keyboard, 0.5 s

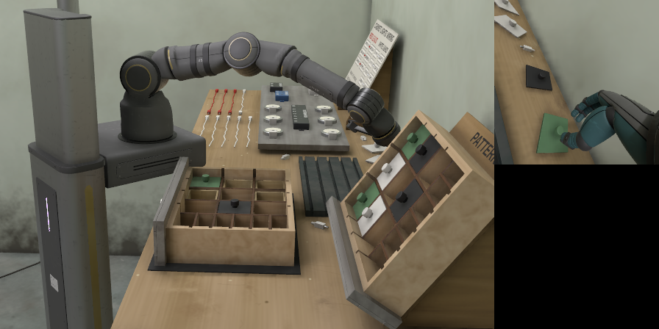R 373 518 1455, 8 100 -2, 93 -7 37, 30, tips 13 18 104, 18 61 105, 4 61 105. Base. Camera 593, 0 32 95, 100 -1 0

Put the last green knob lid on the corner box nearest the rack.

> d4 f24
